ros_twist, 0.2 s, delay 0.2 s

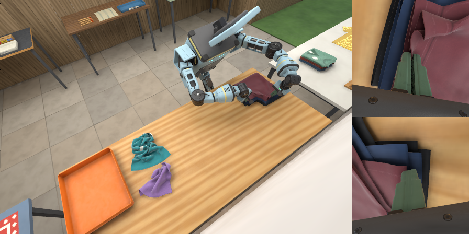R 520 31 847, 0 48 -88, 10 -87 -48, 0. L 606 227 863, -30 0 -96, -95 -10 29, 2. Base. Camera 985 -817 1874, -52 24 -82, 52 85 -8

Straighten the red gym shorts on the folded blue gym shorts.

right_twist: {linear: {x: -0.027, y: 0.016, z: 0.028}, angular: {x: -0.32, y: -0.01, z: -0.01}}
right_gripper: {position: 0.028}
left_twist: {linear: {x: 0.000, y: 0.000, z: 0.000}, angular: {x: 0.00, y: 0.00, z: 0.00}}
left_gripper: {position: 0.000}
cmd_vel: {linear: {x: 0.000, y: 0.000}, angular: {z: 0.00}}
